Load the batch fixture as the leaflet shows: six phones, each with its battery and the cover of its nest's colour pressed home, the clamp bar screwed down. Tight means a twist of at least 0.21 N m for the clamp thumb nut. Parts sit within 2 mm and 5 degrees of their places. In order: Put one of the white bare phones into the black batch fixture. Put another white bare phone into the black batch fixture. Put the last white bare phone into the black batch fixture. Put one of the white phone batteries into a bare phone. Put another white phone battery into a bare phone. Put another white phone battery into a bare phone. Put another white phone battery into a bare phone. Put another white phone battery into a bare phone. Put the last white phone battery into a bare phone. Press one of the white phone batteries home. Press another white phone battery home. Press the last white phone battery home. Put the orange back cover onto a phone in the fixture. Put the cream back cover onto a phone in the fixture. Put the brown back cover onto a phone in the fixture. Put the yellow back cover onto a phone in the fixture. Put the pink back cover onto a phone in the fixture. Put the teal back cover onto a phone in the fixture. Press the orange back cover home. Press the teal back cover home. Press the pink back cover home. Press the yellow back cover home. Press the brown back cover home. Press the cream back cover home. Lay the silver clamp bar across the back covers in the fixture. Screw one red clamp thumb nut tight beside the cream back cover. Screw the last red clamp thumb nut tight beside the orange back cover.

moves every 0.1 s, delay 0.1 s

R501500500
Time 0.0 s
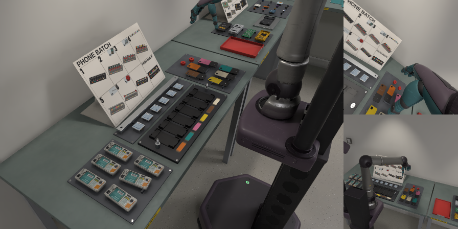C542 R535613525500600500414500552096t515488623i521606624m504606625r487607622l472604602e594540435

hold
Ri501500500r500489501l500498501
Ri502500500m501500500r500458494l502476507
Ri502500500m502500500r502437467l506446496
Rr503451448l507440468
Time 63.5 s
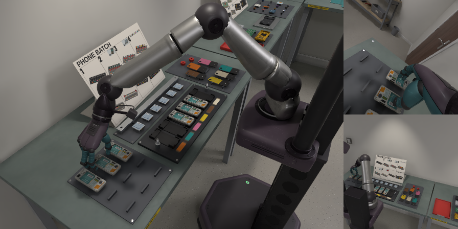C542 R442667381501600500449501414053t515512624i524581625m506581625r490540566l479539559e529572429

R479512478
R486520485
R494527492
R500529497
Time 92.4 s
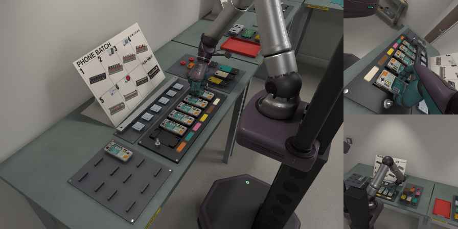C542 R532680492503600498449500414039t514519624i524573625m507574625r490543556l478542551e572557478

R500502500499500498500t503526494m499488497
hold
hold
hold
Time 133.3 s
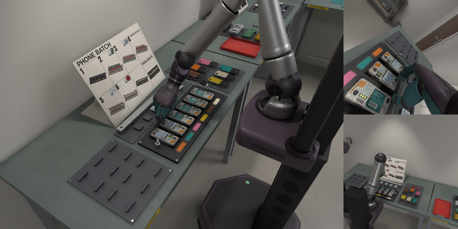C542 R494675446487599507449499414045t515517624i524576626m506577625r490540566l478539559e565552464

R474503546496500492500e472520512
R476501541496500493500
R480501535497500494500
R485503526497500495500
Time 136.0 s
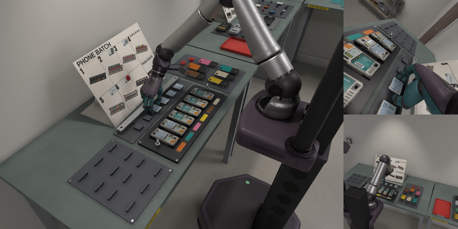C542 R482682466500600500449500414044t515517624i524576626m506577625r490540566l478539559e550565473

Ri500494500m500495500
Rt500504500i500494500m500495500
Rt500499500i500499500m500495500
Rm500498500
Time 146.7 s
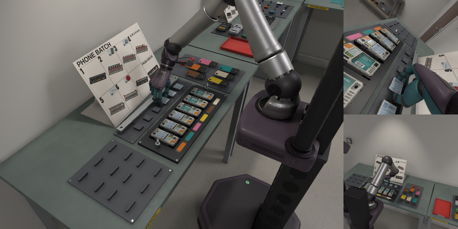C542 R490682480500600500449500414034t515522624i524570625m507571625r490540566l479539559e554566478

Ri499492498m500494498r500500497l501500497
Rr500500497l500500498
Rr500500497l500500498
hold
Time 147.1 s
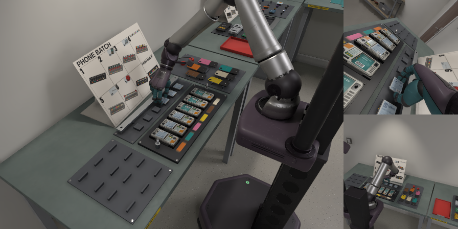C542 R490682480500600500449500414032t515523624i523570625m507571625r490540561l479540555e554566478

Rr500501497l500501498
hold
R501496499
R501492499r500501498l500501498
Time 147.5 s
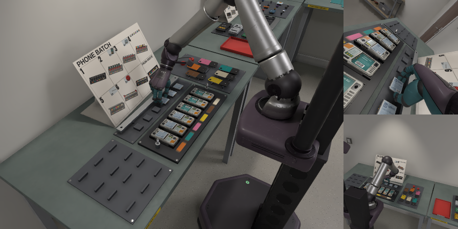C542 R490682480500600500449500414032t515523624i523570625m507571625r490541558l479541553e554566478

R501486499
R503483499
R508482496501500501500r499501499
R514483493501500503500
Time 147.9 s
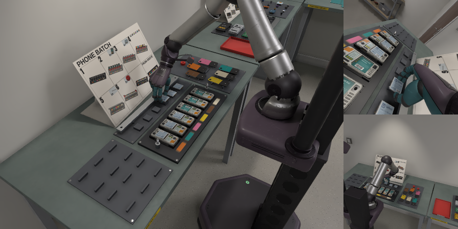C542 R491678480500600500449500414032t515523624i523570625m507571625r490542556l478542551e555564477

R521488488503500504500
R527493484503500506500
R535497480505500507500
R541498478505500509500
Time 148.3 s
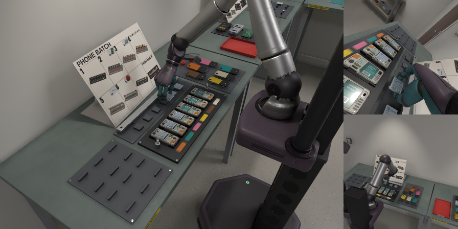C542 R497675476495600503449500414032t515523624i523570625m507571625r490542556l478542551e562558473

R543498476505500509500
R540499476505500508500
R533500479504500507500
R527502483503500505500
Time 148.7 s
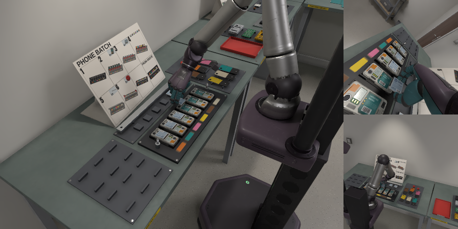C542 R510674469485598509448500414032t515523624i523570625m507571625r490542556l478542551e573551469

R518504489502499503500
R511506493501499502500
R505505497
hold
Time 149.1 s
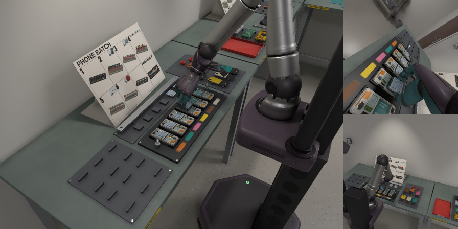C542 R515676465481598511449500414032t515523624i523570625m507571625r490542556l478542551e578549467

hold
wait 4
R501500500500501500500
R501501500500502500500
R501502499
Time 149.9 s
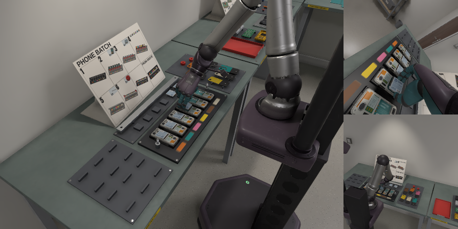C542 R515676465481598511449500414032t515523624i523570625m507571625r490542556l478542551e578550468

R501503499
R501504499
R501504500e495502502
R501503500
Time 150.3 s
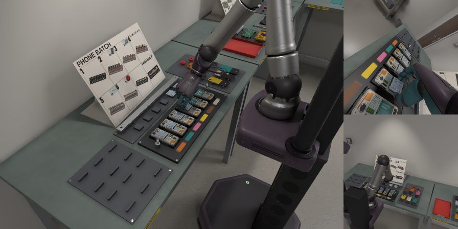C542 R515677465481598512447500415032t515523624i523570625m507571625r490542556l478542551e578550469

hold
hold
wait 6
Rt501507499i500496500m500497499
Rt500499500i500499500m500499500
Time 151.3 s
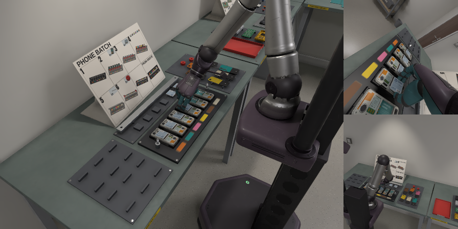C542 R515678465481598511448500415032t515523624i523570625m507571625r490542556l478542551e577550469

Rt500498500i500502500m500502500
Rt500496500i500504500m500504500
Rt500495500i500506500m500506500r500499502l500499501
Ri500506500m500504500r501497503l501497503
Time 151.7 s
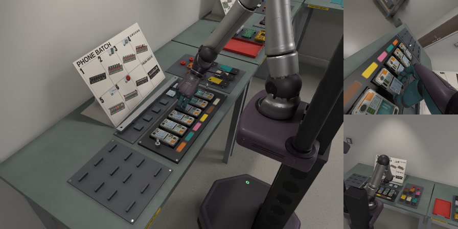C542 R515678465481598511448500415039t515520624i523574625m507574625r490542556l478542551e577550469

R501500499t500498500i500503500r500499506l501498505
Ri501500500r500500504
Ri500499500r500500503l500500502
Rr500500502l500500502
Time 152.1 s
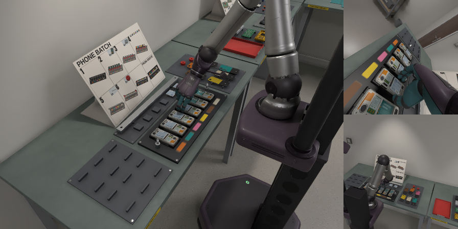C542 R515678465481598512448500415045t515517624i524577625m507577625r490540562l479539556e576550469

Rr500500502
Rr500500502l500500502
Rr500500502l500500502
Rr500500502
R501499500l500500501
R501495500
R501491501
R499488504
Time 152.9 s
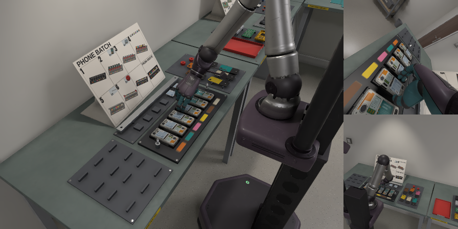C542 R515678465481598511448500415045t515517624i523577625m507577625r490540566l478539559e577550469

R496487508499500499500
R491490515498500497500
R486494523497500496500
R480500532496500494500
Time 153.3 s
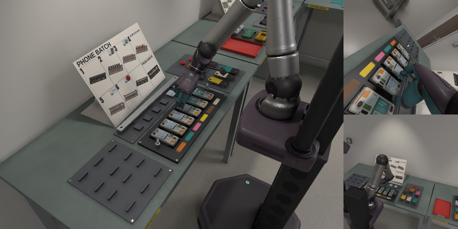C542 R514674467482598511448500415045t515517624i523577625m507577625r490540566l478539559e577549466

R476504540496499493500
R474506545495499491500
R474505546495499491500
R477503541496500492500
